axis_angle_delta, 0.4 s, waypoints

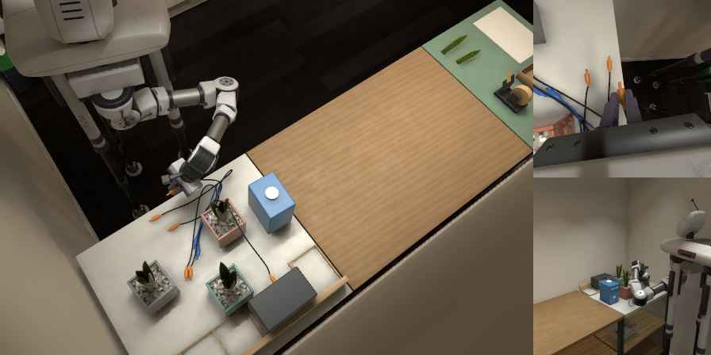R 495 92 135, -9 -49 -87, -88 -36 30, 13. Base. Camera 1112 162 1465, -39 16 -91, 31 95 4

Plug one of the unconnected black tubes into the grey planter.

position: -0.4 -1.6 -5.0; rotation: -0.41 -0.88 -0.26 3.1; gripper: 0.0
base: 0.0 0.0 0.0
